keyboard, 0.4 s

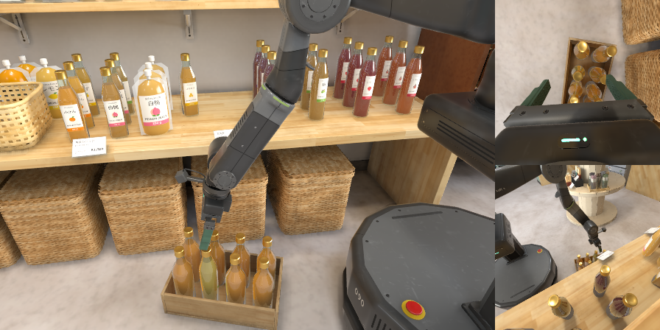R -112 583 637, -26 96 -2, -7 0 100, 110. Camera 891, 0 52 85, 100 0 0

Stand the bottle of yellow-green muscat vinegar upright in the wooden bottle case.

> a1 r28 x1
